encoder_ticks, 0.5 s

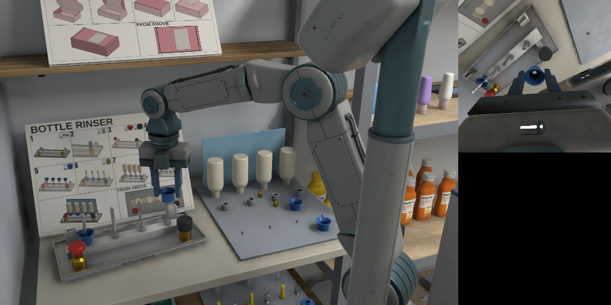R joints -31 19 9 88 -3 73 67, 459 310 155, 0 -1 -100, -45 -89 0, 41. Torso joints 329. Base. Camera -457 497 633, 87 -33 -38, -35 -94 0
1691,2268,2147,3051,2009,2878,2812,41,329,0,0,2048

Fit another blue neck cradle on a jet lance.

1606,2434,2150,2771,1987,2991,2912,40,329,0,0,2048
